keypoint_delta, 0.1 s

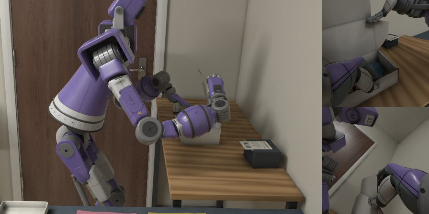R 239 493 1676, -1 37 93, -3 -93 37, 41, tips 14 18 124, 21 74 125, 4 75 125, -12 76 121. L 132 679 1713, 0 94 -34, -100 0 1, 0, tips 15 -39 124, 20 -52 125, 3 -51 125, -12 -50 122. Base. Camera 748, 2 33 94, 100 -6 0

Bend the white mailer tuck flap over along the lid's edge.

R500496500498506498501498502t500500500i500501500m500500500r500500500 L495500500500501500500501500t502478491i500510496m501507496r501503499 B500500500
